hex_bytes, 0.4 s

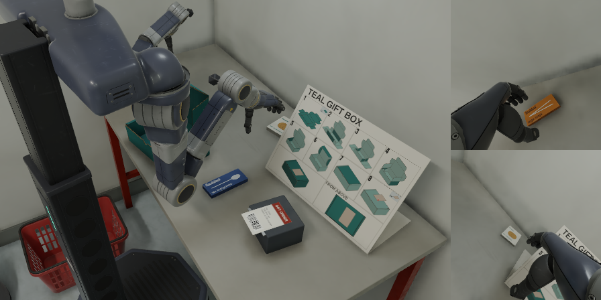R 101 792 1045, 8 99 9, 65 -12 75, 96, tips 15 -5 124, 21 106 122, 4 108 123, -12 112 119, -28 109 99. L -262 878 1612, 0 100 0, 81 0 -58, 64, tips 15 -7 125, 21 -86 125, 4 -86 125, -12 -87 122, -28 -88 109. Base. Camera 1774, 0 66 75, 100 0 0

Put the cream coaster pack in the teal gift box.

956AA59FD88E8008660008007CD7EA8017FA80B80180A7FB80080080080080080082079A8B680080080059C7FE8468018007DC8008007ED800800800800800800800800800800
